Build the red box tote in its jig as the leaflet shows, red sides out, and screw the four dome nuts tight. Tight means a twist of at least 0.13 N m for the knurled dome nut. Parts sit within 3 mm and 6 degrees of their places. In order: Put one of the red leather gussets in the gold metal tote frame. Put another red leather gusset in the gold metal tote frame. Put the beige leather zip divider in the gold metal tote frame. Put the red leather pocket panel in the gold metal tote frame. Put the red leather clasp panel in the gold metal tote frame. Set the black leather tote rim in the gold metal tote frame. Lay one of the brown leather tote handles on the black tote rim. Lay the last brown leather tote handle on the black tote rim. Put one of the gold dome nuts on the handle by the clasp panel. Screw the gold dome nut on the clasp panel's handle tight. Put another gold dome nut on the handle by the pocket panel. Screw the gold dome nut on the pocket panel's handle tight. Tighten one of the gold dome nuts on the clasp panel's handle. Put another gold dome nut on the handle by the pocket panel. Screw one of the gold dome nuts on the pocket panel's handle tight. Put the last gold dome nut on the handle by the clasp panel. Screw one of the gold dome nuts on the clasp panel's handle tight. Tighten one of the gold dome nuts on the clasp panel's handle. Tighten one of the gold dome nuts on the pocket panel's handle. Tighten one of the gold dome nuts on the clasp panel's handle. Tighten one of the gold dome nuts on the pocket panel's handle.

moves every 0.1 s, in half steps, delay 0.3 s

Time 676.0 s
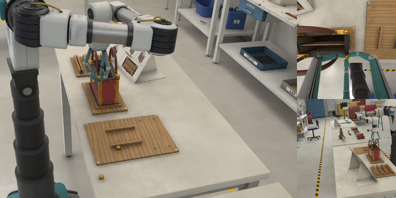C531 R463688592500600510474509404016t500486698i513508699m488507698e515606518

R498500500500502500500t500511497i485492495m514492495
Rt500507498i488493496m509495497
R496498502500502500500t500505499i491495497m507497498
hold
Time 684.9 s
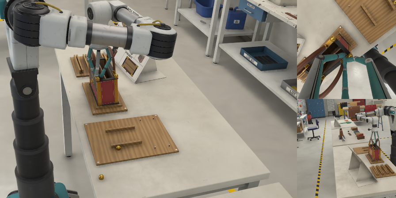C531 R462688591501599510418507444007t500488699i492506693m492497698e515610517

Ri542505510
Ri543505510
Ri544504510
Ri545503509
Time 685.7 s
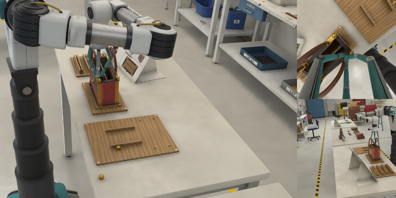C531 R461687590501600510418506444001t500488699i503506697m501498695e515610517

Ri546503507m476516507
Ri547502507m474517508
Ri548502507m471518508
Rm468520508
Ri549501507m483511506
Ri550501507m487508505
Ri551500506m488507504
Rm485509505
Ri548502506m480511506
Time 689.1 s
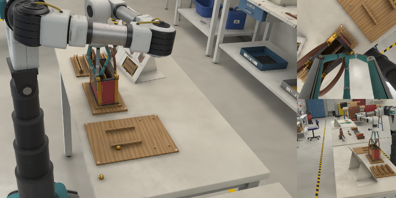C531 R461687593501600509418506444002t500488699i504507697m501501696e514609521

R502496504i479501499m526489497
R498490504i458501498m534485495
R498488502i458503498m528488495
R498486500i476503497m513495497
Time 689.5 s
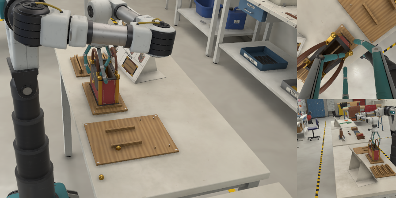C531 R461687594501600509418506444069t500488699i561497702m456520705e514610522

R498486498i482506497m506497498e503486492
R498484496i485507498m504497499
R497482492i488505498
R501484488i495504500m500499500
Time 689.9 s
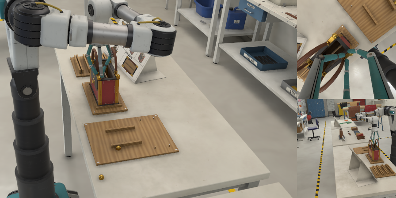C531 R462685594501600509418506444017t500488699i520499700m489507700e514609521

R503486484i502501501m499500500
R503490482i504500501
R501492486
hold
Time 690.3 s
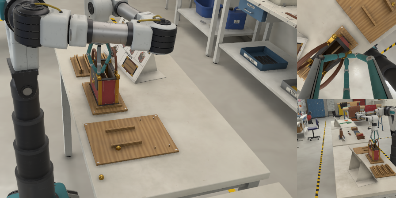C531 R462683592501600509417506444008t500488699i505507698m491505699e515607520

hold
hold
hold
Rt500494500i506503500m494503500
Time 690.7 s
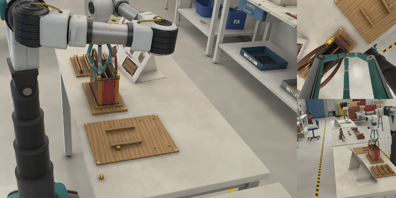C531 R463682590501600509418506444010t500488699i509506699m490505699e515606518

Rt500491500i509505500m492505500
hold
Rm496503500
hold
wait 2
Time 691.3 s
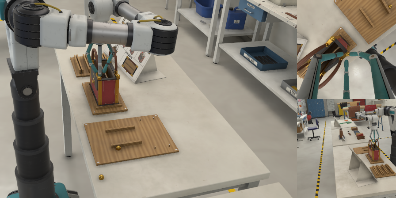C531 R463682590501600509418506444026t500480699i517510699m483509699e515606518

hold
R500498496
R501498490
R506498478
R510498465
R515498453500506500500
R518498441498512500500t500497500i503501500m497501500
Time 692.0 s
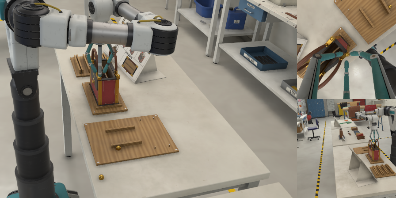C531 R463682590501600509418506444029t500479699i518511699m482511699e515606517

R521498428498518500500t500495500i504502500m496502500
R525498418496520500500t500496500
R526498412496522500500
R528500412496524500500
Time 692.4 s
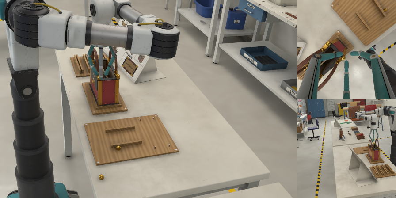C531 R465682583501600509416506446030t500479699i519511699m481511699e516606509

R528504412498524500500e480492381
R528506414498524500500
R530510414496524500500
R530514414496524500500
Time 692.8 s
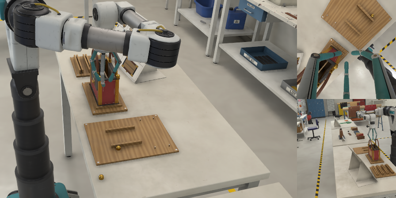C531 R470682569502600508410505456038t500475699i522513699m478513699e515606492

R530520416496524500500
R528524416496524500500
R529530418496524500500
R529532418496522500500
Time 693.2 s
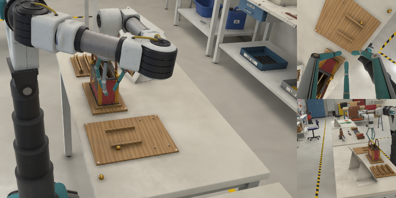C531 R475684554503600506405505469038t500475699i522513699m478513699e511605474

R527538420496522500500
R527542424496524500500
R525550428498524500500
R524558434498524500500
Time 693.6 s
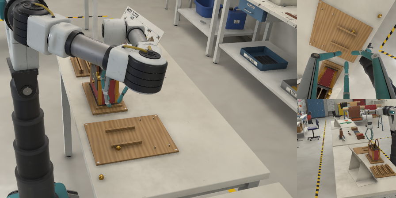C531 R480688540503600504402504481038t500475699i522513699m478513699e503606456

R518568443498524500500
R515574453496522500500
R510576467498516500500e479508479
R507574480
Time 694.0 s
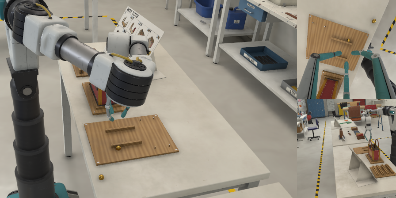C531 R484696527503600503400503495038t500475699i522513699m478513699e493607443

R503564492
R500554498
R496540500
R498526500
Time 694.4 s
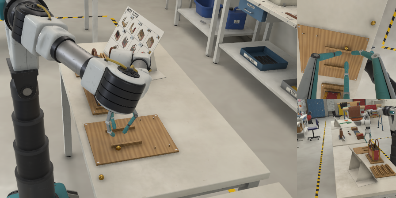C531 R486709521502600501400502505038t500475699i522513699m478513699e490609439

R496514500
hold
hold
hold
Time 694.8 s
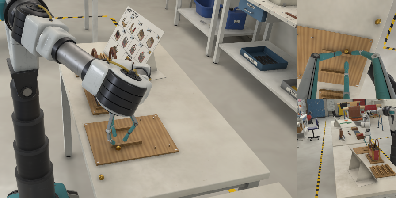C531 R487716520502600501400502505038t500475699i522513699m478513699e490611440

hold
R498506500
R498514498
R500524498
R498528498
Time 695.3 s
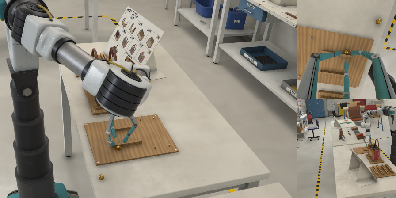C531 R487717520503600501400502505038t500475699i522513699m478513699e490612440

R498526500
R496522500
R494516500
R492510499
